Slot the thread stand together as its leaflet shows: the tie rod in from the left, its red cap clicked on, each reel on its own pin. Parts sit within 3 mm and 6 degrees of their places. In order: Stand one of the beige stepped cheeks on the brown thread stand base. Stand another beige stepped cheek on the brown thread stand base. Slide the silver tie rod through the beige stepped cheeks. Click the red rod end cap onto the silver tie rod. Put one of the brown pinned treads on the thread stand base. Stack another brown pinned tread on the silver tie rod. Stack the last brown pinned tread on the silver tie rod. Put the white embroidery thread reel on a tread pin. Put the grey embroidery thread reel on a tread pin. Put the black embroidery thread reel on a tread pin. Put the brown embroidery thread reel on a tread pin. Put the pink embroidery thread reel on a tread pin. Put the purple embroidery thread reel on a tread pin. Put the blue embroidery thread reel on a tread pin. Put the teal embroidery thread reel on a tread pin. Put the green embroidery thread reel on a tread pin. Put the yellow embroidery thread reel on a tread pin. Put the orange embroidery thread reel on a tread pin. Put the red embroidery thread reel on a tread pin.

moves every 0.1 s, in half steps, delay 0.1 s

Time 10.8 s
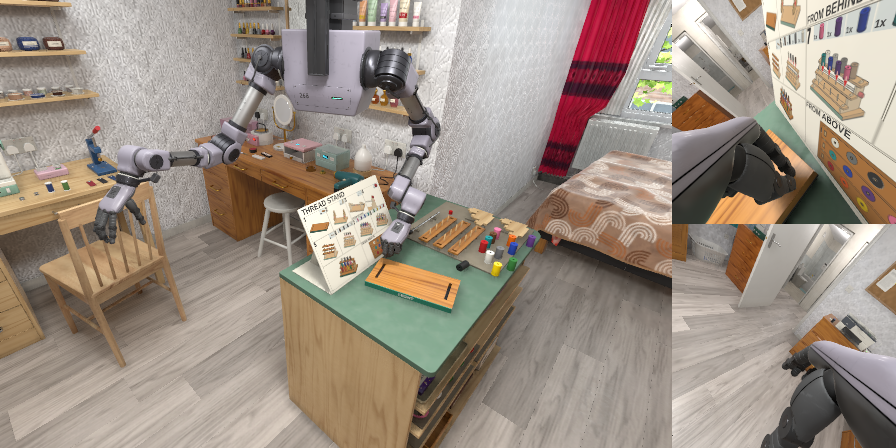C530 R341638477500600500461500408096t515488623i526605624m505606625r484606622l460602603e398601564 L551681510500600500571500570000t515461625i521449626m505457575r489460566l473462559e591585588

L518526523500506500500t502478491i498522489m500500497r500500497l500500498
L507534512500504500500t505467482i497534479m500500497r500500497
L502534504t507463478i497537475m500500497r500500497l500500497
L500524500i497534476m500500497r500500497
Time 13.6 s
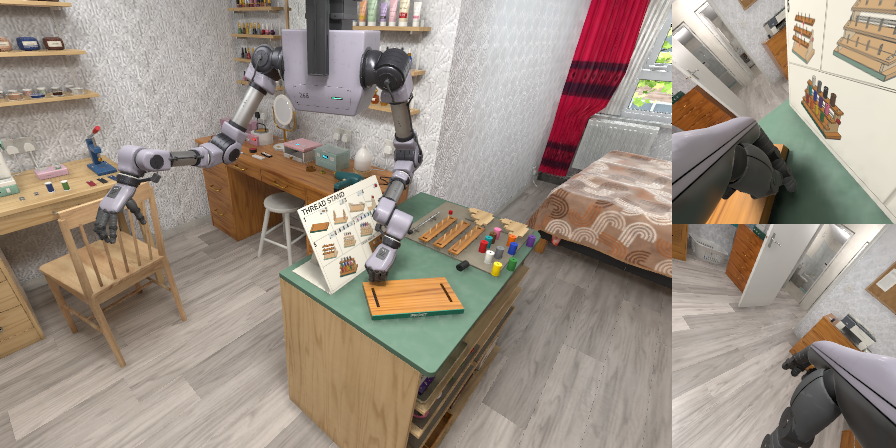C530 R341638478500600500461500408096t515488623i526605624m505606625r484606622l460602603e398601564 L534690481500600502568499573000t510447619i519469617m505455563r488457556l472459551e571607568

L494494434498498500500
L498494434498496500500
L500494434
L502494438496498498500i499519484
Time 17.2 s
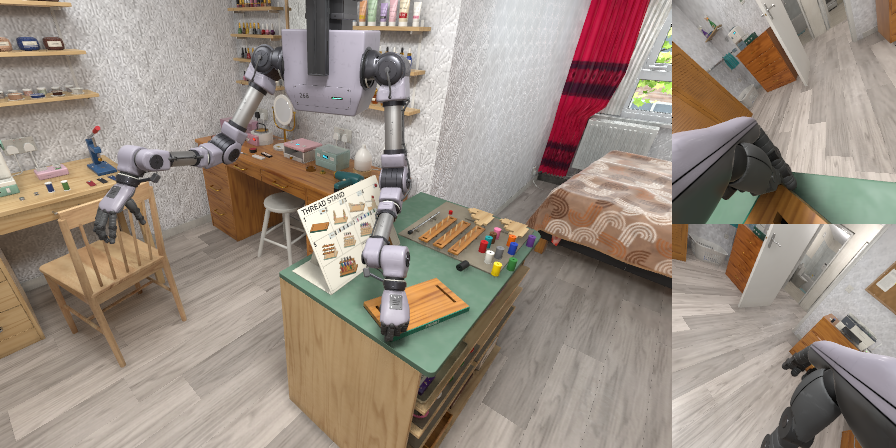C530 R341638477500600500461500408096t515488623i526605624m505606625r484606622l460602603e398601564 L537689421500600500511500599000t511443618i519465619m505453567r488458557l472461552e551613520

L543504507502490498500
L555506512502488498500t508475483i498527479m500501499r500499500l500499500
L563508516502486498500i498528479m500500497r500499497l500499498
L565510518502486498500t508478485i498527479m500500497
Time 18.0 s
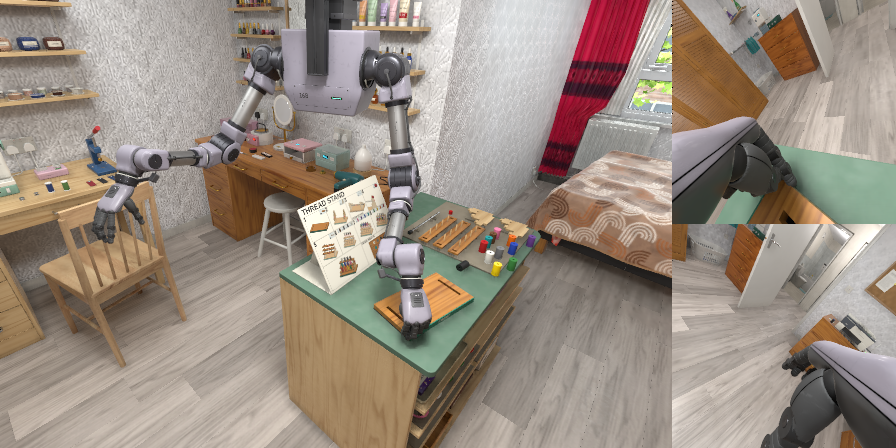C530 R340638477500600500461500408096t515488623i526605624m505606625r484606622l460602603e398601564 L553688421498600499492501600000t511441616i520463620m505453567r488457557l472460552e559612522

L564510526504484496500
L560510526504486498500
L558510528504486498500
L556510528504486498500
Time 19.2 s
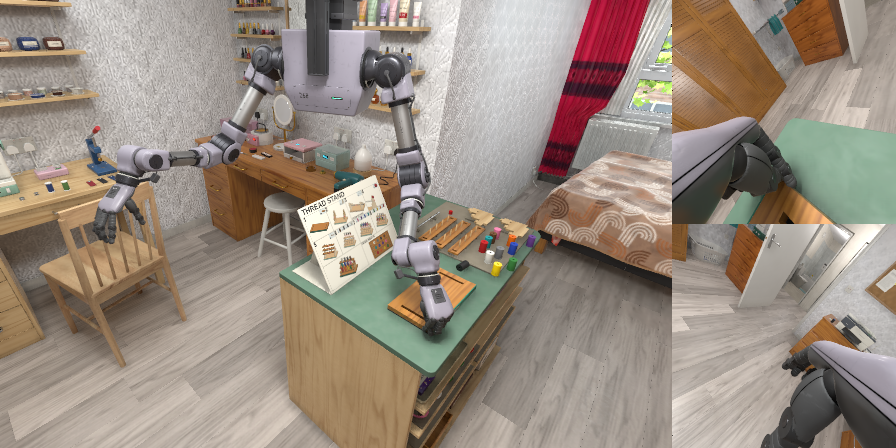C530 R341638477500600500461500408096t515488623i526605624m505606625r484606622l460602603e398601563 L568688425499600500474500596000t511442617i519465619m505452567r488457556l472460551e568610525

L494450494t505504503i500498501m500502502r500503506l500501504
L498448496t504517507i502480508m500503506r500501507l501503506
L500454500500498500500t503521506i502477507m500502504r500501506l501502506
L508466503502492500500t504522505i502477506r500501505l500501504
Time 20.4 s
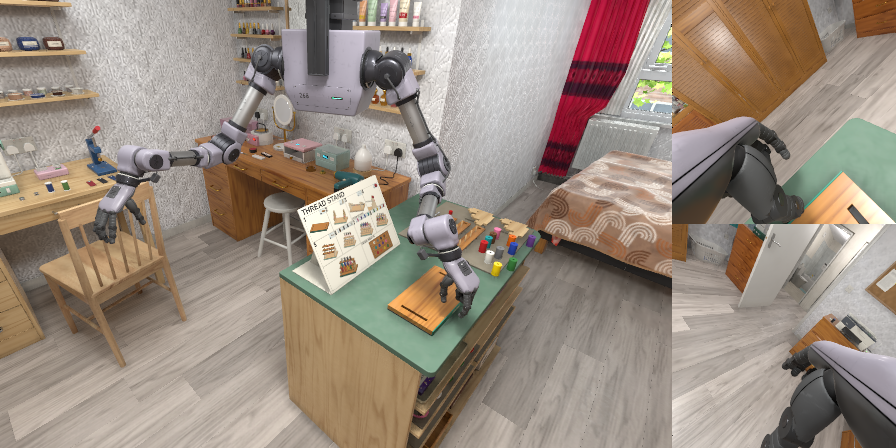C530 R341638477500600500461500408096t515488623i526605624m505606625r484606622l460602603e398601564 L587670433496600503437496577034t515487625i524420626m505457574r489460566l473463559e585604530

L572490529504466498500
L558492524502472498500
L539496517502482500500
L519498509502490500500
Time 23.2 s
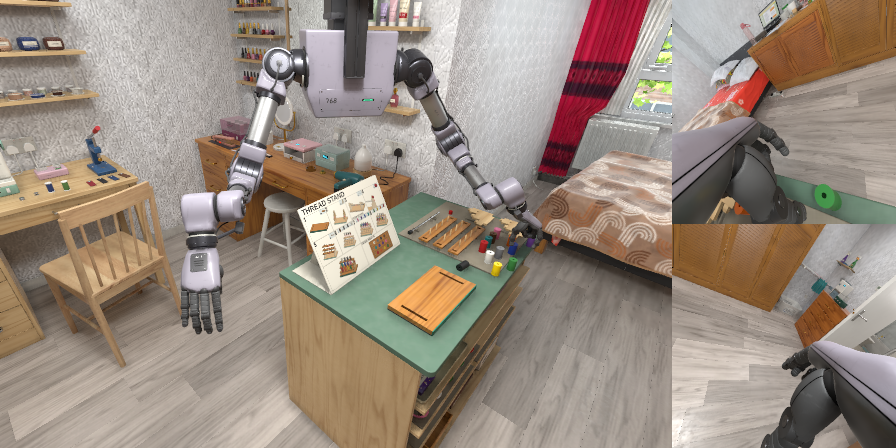C530 R440638391500600500523500403096t515488623i526605624m505606625r484606622l460602603e432601497 L673668515495600501400495499040t515491625i524415626m505457574r489460566l473463559e614597583

B511508567
B510507560
B508506548
B506504535
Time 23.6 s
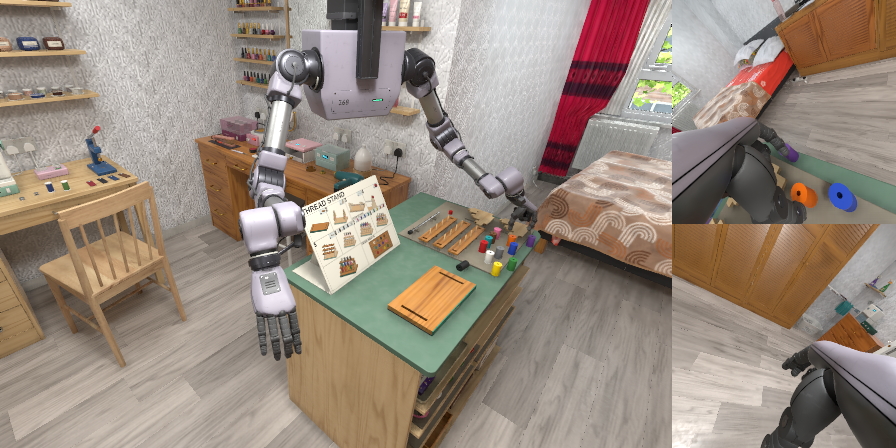C530 R478638377500600500541500409096t515488623i526605624m505606625r484606622l460602603e451601479 L683668544495600499402495480040t515491625i524415626m505457574r489460566l473463559e612597601

B503502520
hold
hold
hold
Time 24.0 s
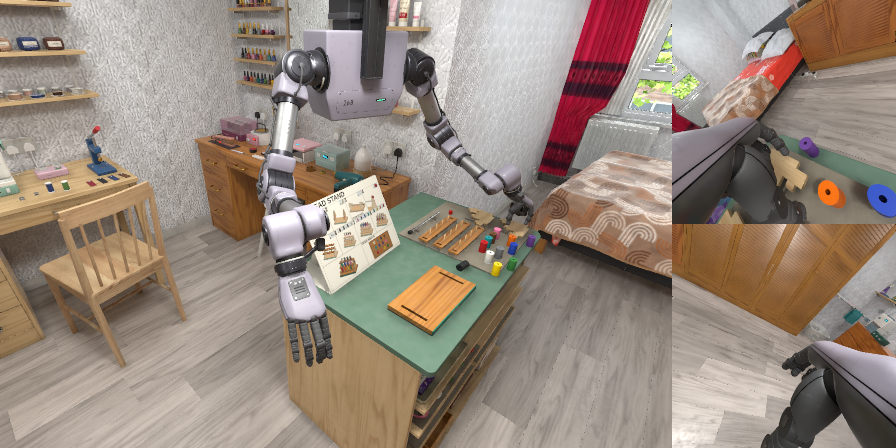C530 R489638375500600500546500411096t515488623i526605624m505606625r484606622l460602603e459601474 L685668552495600499403495475040t515491625i524415626m505457574r489460566l473463559e610597606

hold
hold
L505502516500492500500
L510506531502484498500
L515508549502476498500
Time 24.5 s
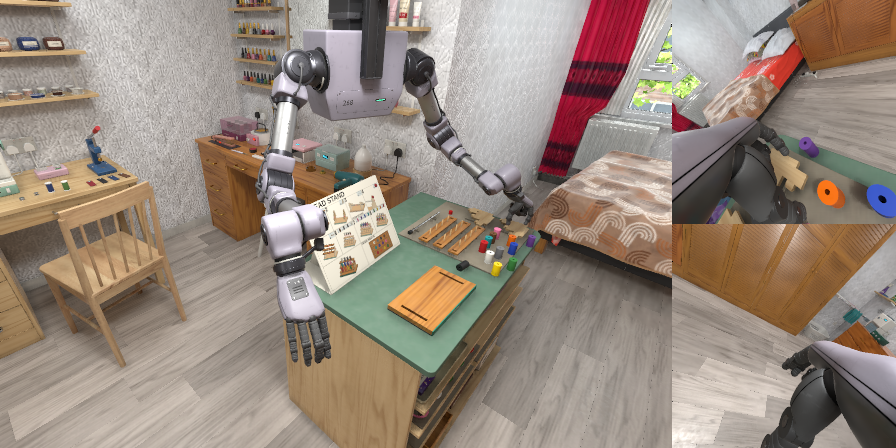C530 R488638375500600500546500411096t515488623i526605624m505606625r484606622l460602603e458601474 L685668553495600499404495473040t515491625i524415626m505457574r489460566l473463559e610597606

L518510563502468498500
L521510571502464498500
L519510569504464496500
L516510567504466496500
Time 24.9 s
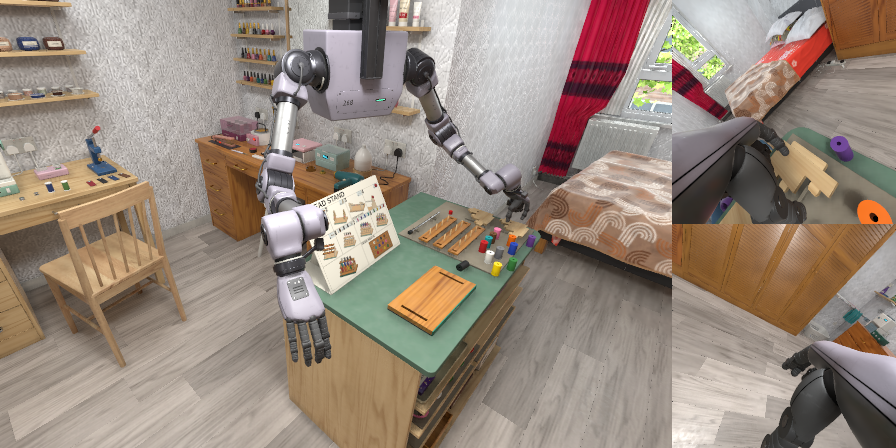C530 R488638375500600500546500411096t515488623i526605624m505606625r484606622l460602603e458601474 L689670566496600500412497452040t515491625i524415626m505457574r489460566l473463559e613594609

L517510569502466496500
L517508569502464496500
L514508561504464496500
L511508545502470496500
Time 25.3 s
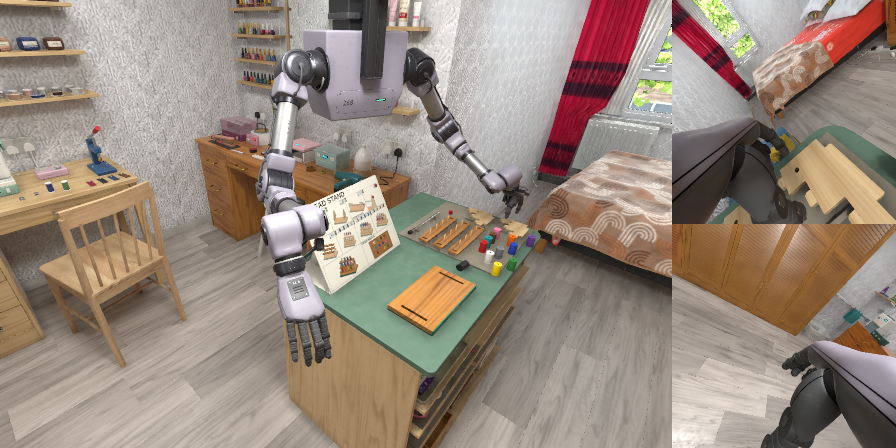C530 R488638375500600500546500411096t515488623i526605624m505606625r484606622l460602603e458601474 L693672581500600501428500431040t515491625i524415626m505457574r489460566l473463559e615591610

L506512534502476496500
L503524518502486498500
L500536504500494500500
L500526500
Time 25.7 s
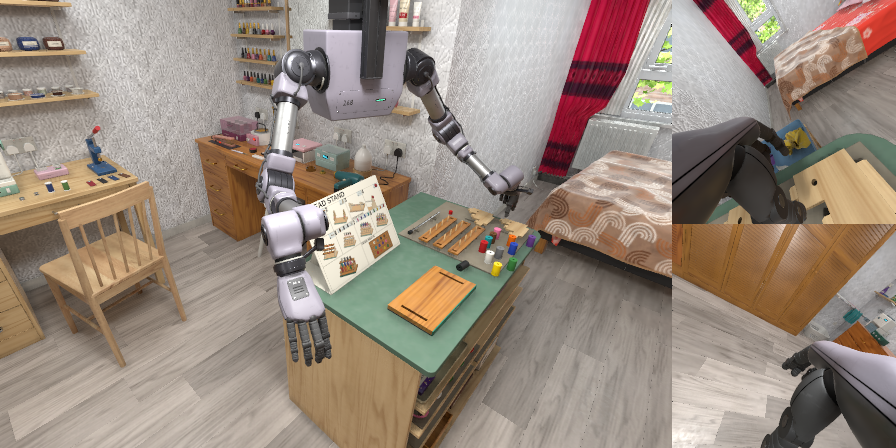C530 R488638375500600500546500411096t515488623i526605624m505606625r484606622l460602603e458601474 L695675589502600502441502419040t515491625i524415626m505457574r489460566l473463559e616593607

hold
hold
hold
L496516498
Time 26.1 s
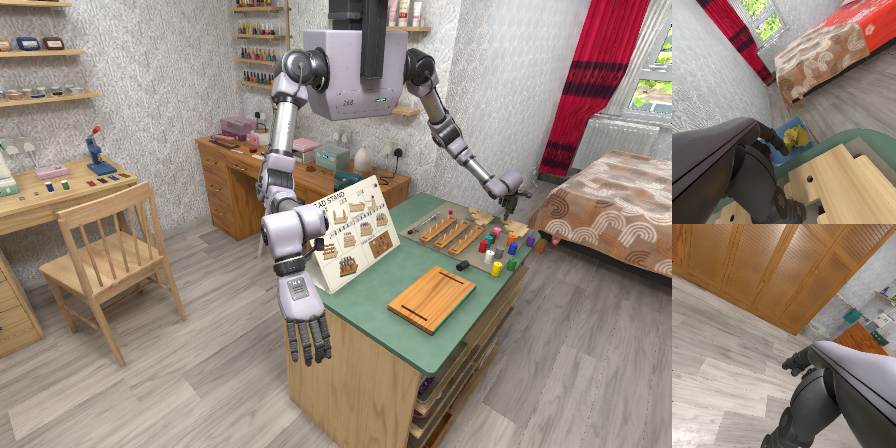C530 R488638375500600500546500411096t515488623i526605624m505606625r484606622l460602603e458601474 L695679589502600501442502418040t515491625i524415626m505457574r489460566l473463559e615595604

L494532498
L494538498
L498532500502500500500
L498518500
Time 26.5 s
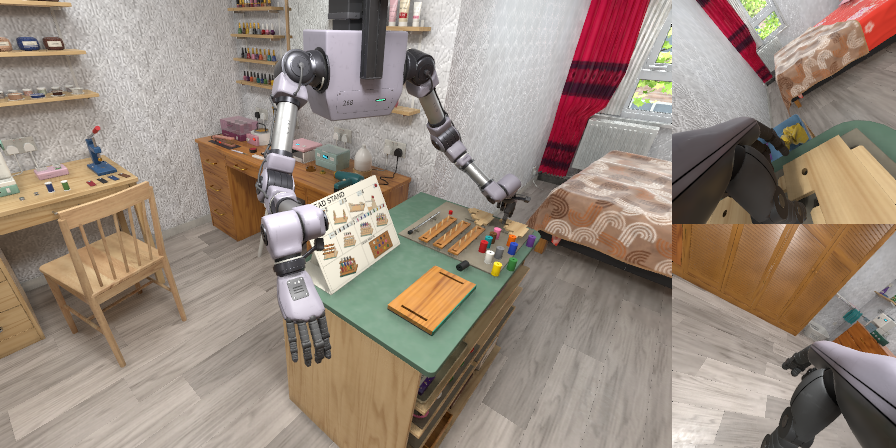C530 R488638375500600500546500411096t515488623i526605624m505606625r484606622l460602603e458601474 L694684588501600501442502419040t515491625i524415626m505457574r489460566l473463559e613598600

hold
hold
hold
Lt501495500i500503500
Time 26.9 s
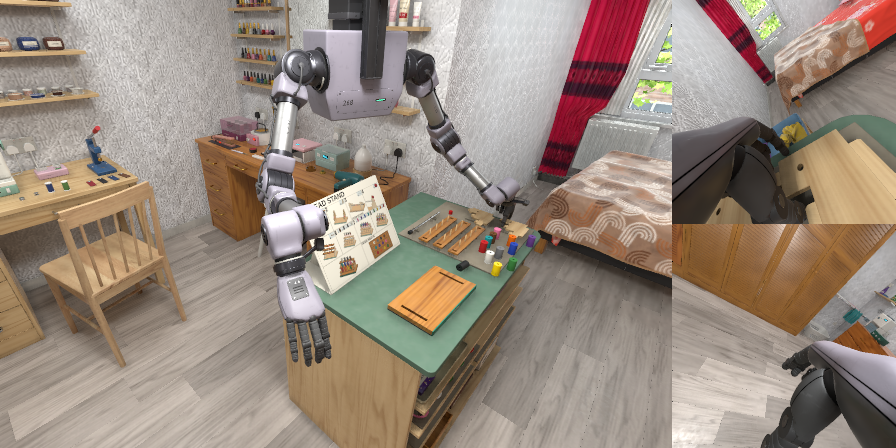C530 R488638375500600500546500411096t515488623i526605624m505606625r484606622l460602603e458601474 L694686589502600502442503419040t515491625i524415626m505457574r489460566l473463559e613599597

Lt500492500i499507500
Lt500490500i499510500
Lt500501500i500501500
Lt501497499i500504499m500500498r500500498l500499499
Lm500500497r500500497l500500498
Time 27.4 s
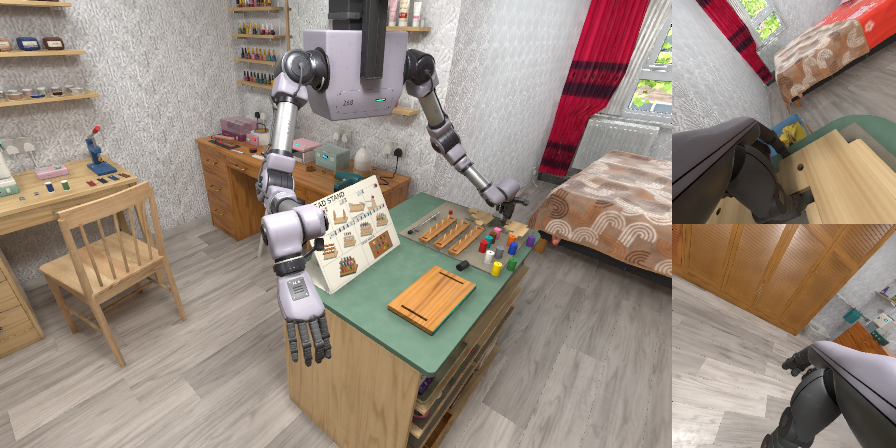C530 R488638375500600500546500411096t515488623i526605624m505606625r484606622l460602603e458601474 L694686589502600502442503419031t515485625i523422626m505457574r489460566l473463559e613599597

L504490498t500495500i500505500m500500497r500500497l500500497
L508468495498500500500t500496500i500504500m500500497r500500497
L515450491i500505500m500500497l500500498
L521444485t501495499m500500497r500499498l500499498
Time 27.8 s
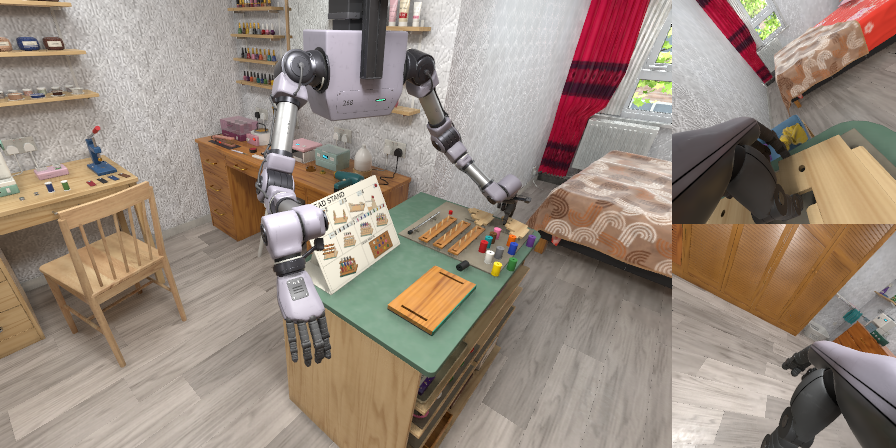C530 R488638375500600500546500411096t515488623i526605624m505606625r484606622l460602603e458601474 L695682588502600502442502419028t515483624i523424626m505456570r489460562l473463556e613598600

L526446476i500505499r500499498
L532448470498500502500
L538456465
L542466463
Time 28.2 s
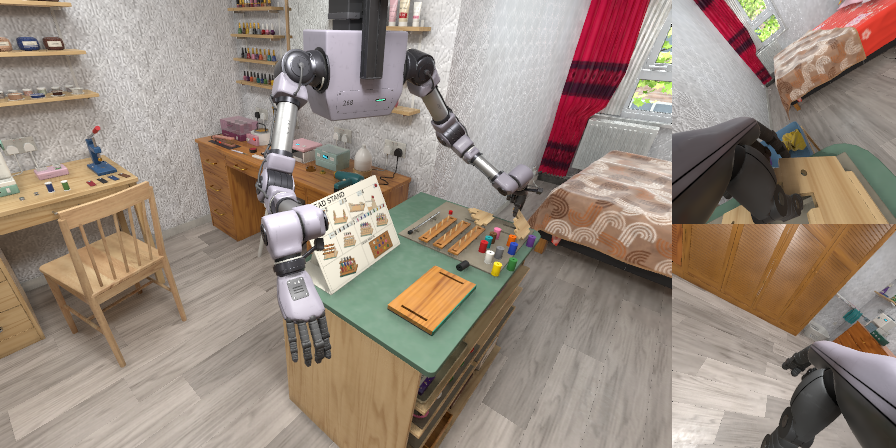C530 R488638375500600500546500411096t515488623i526605624m505606625r484606622l460602603e458601474 L701670582501600501442501419027t515483624i523424625m505456568r488459560l473462554e619593602

L543474459500500502500
L545482457
L540484463
L526478476498500500500
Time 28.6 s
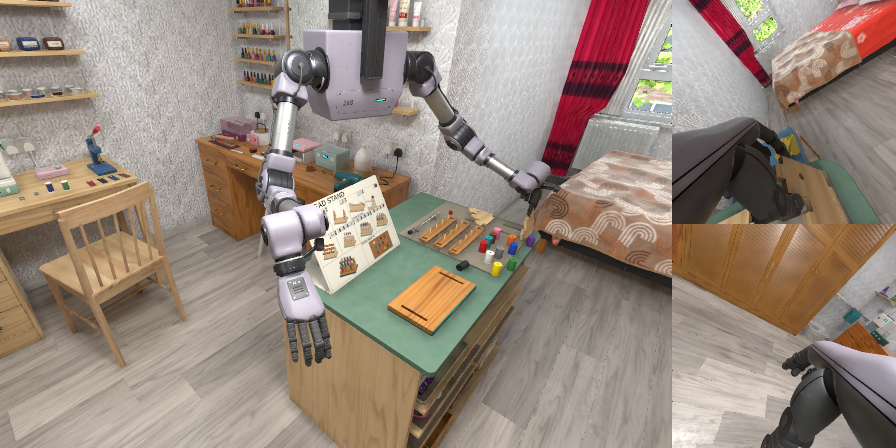C530 R488638375500600500546500411096t515488623i526605624m505606625r484606622l460602603e458601474 L711665573500600500442500418027t515483624i523425625m505456568r488459560l473462554e624593590

L513466489
L506454498
L502462498
L500482500
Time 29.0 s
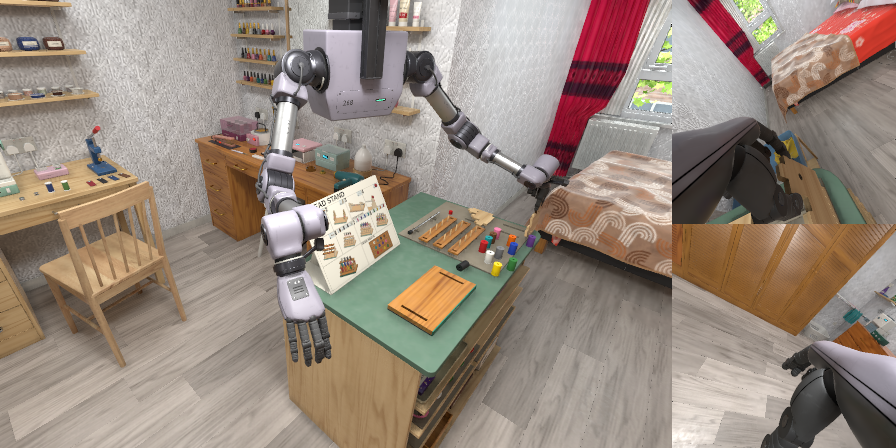C530 R488638375500600500546500411096t515488623i526605624m505606625r484606622l460602603e458601474 L713657571500600500442500419026t515482624i523425625m505456568r488459560l473462554e627591589

L498496500500500500500
L500500500t500495500
hold
L498498496500504502500t500491499i499509499
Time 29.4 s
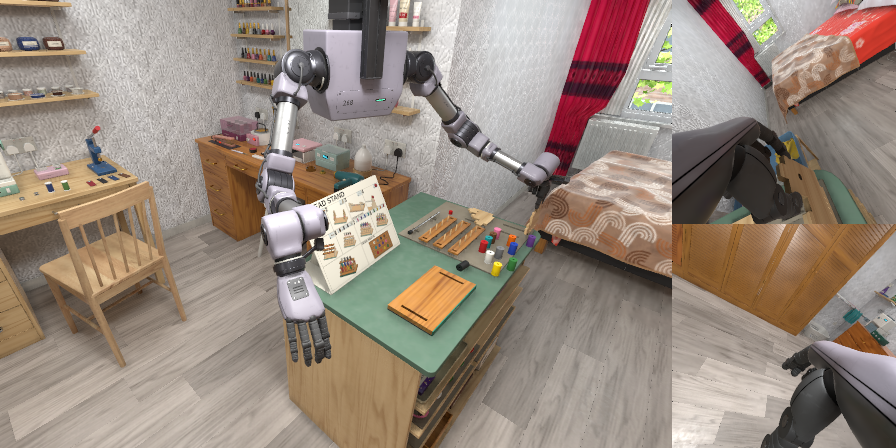C530 R488638375500600500546500411096t515488623i526605624m505606625r484606622l460602603e458601474 L713656571500600500442500419024t515481624i523426625m505456568r488459560l473462554e628590590

L493496490500512504500t501484497i499516497m500499499r500499499l500499499
L489494483502520506500t501484497i499516497m500500497r500499498l500499498
L484492475503528508500m500500497r500499498
L482490469503534510500t503487498i499513498m500500497r500499498l500499498
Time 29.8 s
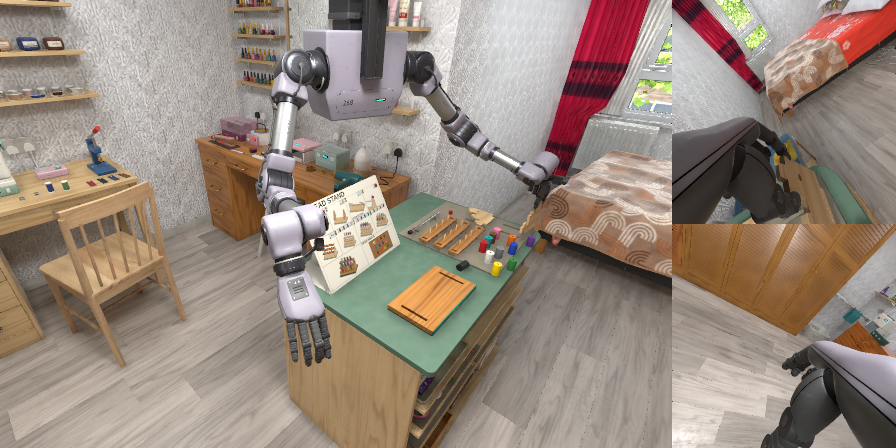C530 R488638375500600500546500411096t515488623i526605624m505606625r484606622l460602603e458601474 L711655568497600501433499425023t513480624i523427625m505456566r488458558l472461553e627590592

L482490469501536510500t503490498i499510498m500499498r500499498
L480492467501536510500t503492499i499508498
L478492469503536510500t502494500i499507499
L476492468503536510500m500500502r500501501l500501501
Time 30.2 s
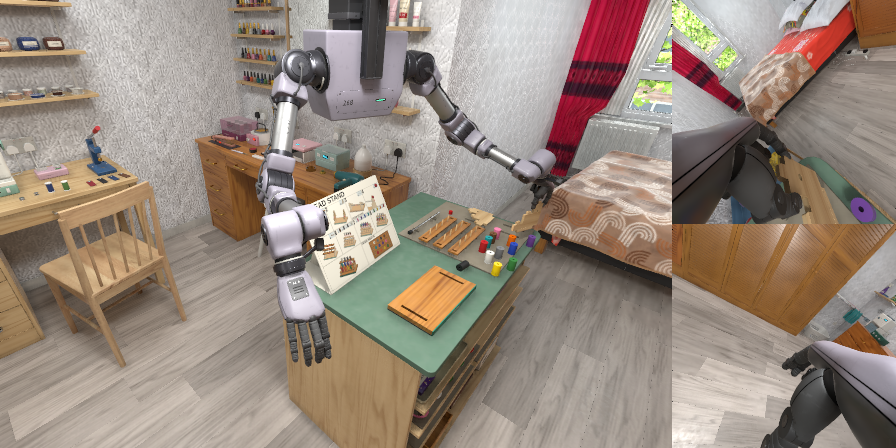C530 R488638375500600500546500411096t515488623i526605624m505606625r484606622l460602603e458601474 L706653562490599505416495446026t514481624i523425626m505455563r488457556l472460551e626589596

L476492470503536510500t502489498i499511498
L476492470501536508500t502488498m500500501
L476492470501534508500i499511498m500500499r500499499l500499499
L472492468501534510500t502487498i499512498m500500498
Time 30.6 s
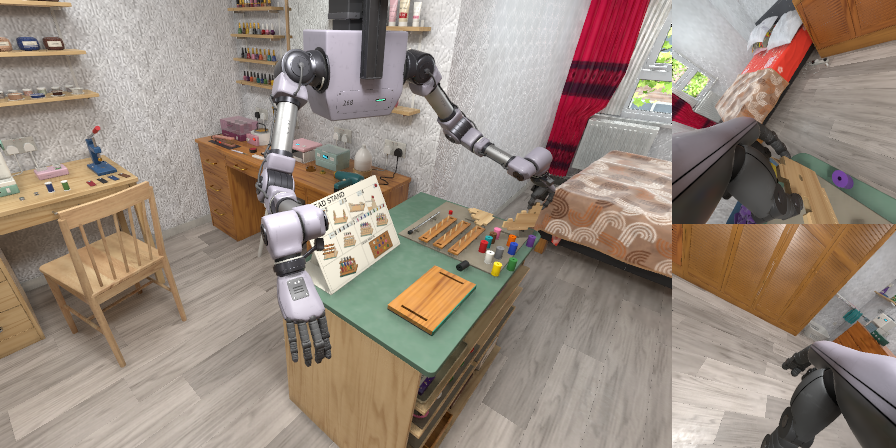C530 R488638375500600500546500411096t515488623i526605624m505606625r484606622l460602603e458601474 L701652555486599510405490470027t515482625i523425626m505455565r488458557l472461552e625589600

L470494466501536510500t502486497i499514497
L472494468501536508500
L472494470501536508500
L470492470503536508500t502484498i499515497
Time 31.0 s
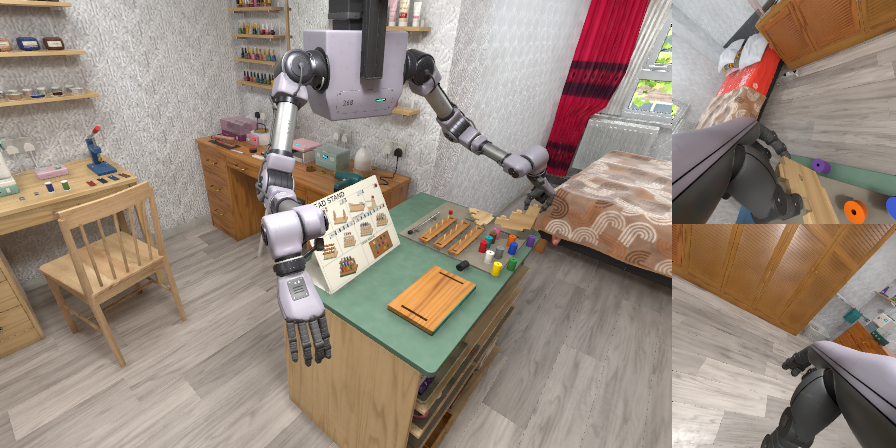C530 R488638375500600500546500411096t515488623i526605624m505606625r484606622l460602603e458601474 L694650548484597515401484496027t515482624i523425626m505455563r488457556l472460551e624588602

L468492470503536508500t502482497i498516496
L466494470501536508500
L468494472501536508500t503483497
L468494472501536508500
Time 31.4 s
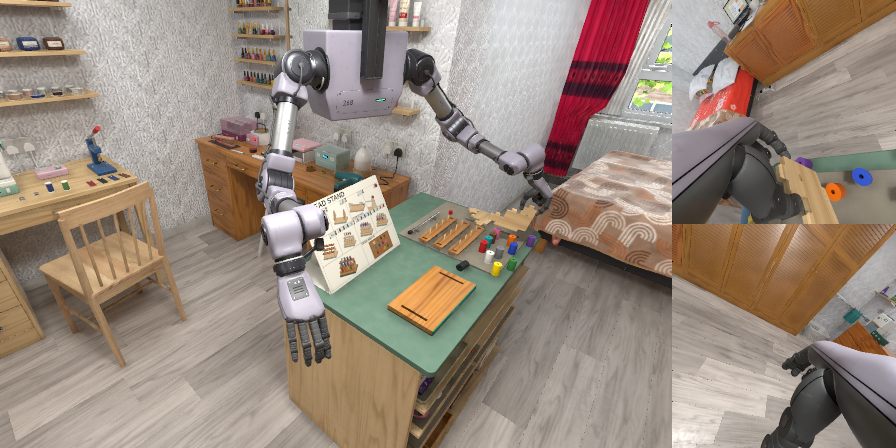C530 R488638375500600500546500411096t515488623i526605624m505606625r484606622l460602603e458601474 L687649542484596522405479523027t514482624i523425625m505455563r488457556l472460551e623588604

L466494472500536506500
L466494472500536506500
L466494474499534508500
L464492474499534508500
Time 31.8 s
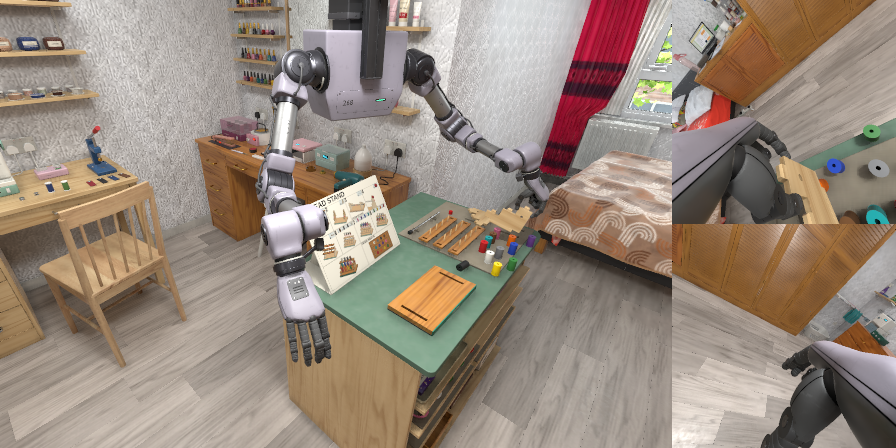C530 R488638375500600500546500411096t515488623i526605624m505606625r484606622l460602603e458601474 L680647536486595527416474548027t514482624i523425625m505455563r488457556l472460551e623588605

L464494476500536506500
L464494476500536506500
L464494476498536506500
L471494480498530506500
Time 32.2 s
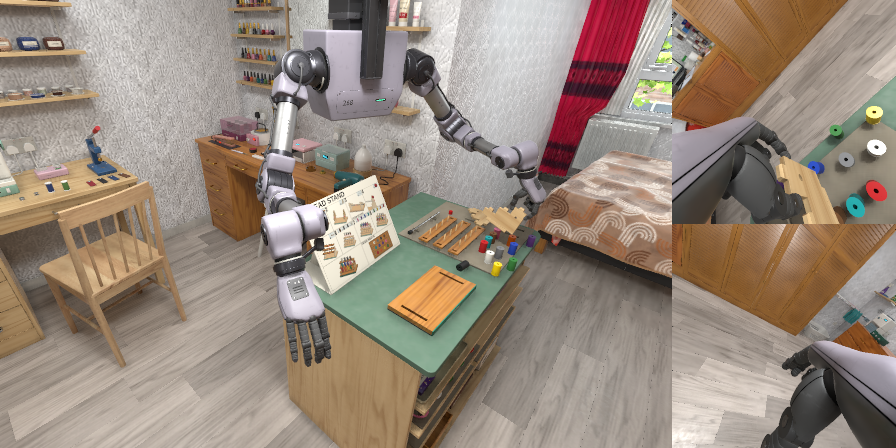C530 R488638375500600500546500411096t515488623i526605624m505606625r484606622l460602603e458601474 L672646531490595530434471569027t514482624i523425625m505455563r488457556l472460551e622589605

L477496485500524504500
L487496489500514502500
L494498496500506502500
hold
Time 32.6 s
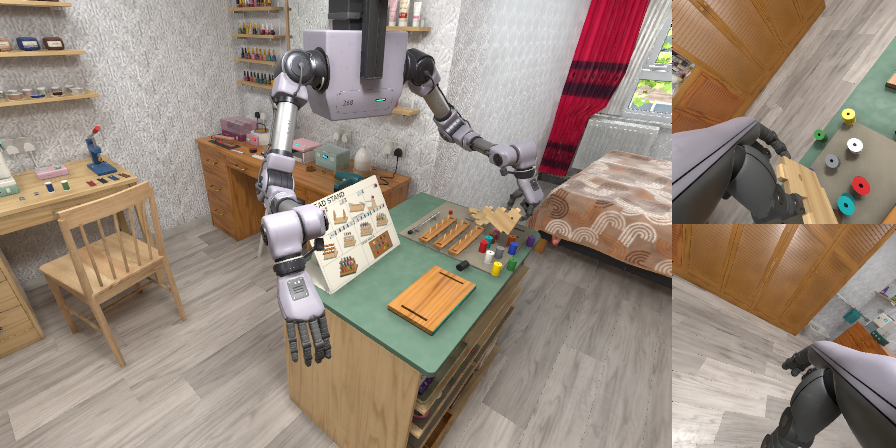C530 R488638375500600500546500411096t515488623i526605624m505606625r484606622l460602603e458601474 L668645528492595531446470578027t514482624i523425625m505455563r488457556l472460551e621589605

hold
hold
B500500497
B500500490
